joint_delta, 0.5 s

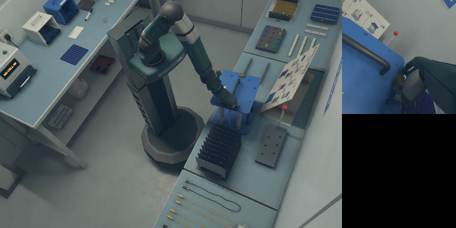R joints -10 30 130 -17 1, 526 97 245, 1 1 -100, 99 16 1, 11, tips 17 29 106, 18 65 107, 6 45 62. Torso joints 814. Base. Camera 1047 -545 1564, -47 26 -85, 68 71 -16

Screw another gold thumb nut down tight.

R500500500501501511t499492499i499507500m500499506
